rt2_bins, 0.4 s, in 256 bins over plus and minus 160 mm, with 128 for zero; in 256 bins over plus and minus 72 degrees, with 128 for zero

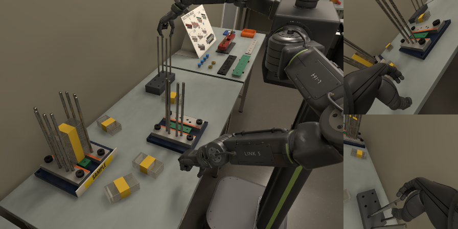R 624 -184 291, 0 0 -100, 88 48 0, 26, tips 12 20 104, 20 58 105, 5 59 105, -8 34 55, -18 33 50. L 248 399 73, 0 0 -100, -96 27 0, 43, tips 13 -11 104, 20 -67 105, 5 -67 105, -8 -34 55, -18 -33 50. Base. Camera 103 882 691, 33 -72 -61, -91 -42 1

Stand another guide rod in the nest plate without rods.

0 128 127 114 128 128 128 172 128 128 128 128 128 128 128 128 128 128 128 128 128 128 128 128 128 128 128 128 128 121 128 128 128 128 128 128 128 128 128 128 128 128 128 128 128 128 128 128
